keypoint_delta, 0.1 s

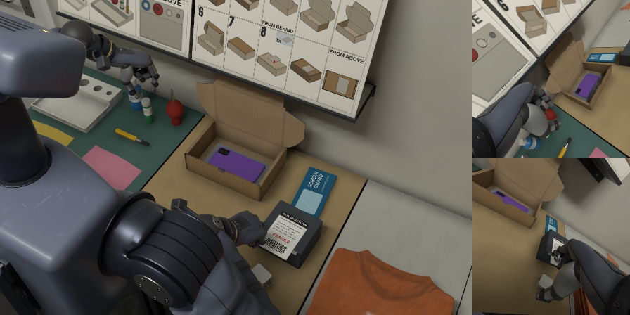R -6 1025 622, 4 100 3, 69 -5 72, 55, tips 15 -2 124, 15 94 127, 6 43 75, -10 40 66, -22 39 60. L -247 884 983, 12 99 -7, -86 6 -50, 16, tips 15 -25 124, 15 -68 125, 7 -43 74, -10 -40 66, -21 -39 60. Base. Camera 1135, -2 76 65, 100 2 0

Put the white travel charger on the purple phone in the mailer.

R507503468501500506498500497t500501500i500503498m500500500r500500500l501499500 L500500499496500499504499503t500500500i500500500m500500500r500500500l500500500 B500500500
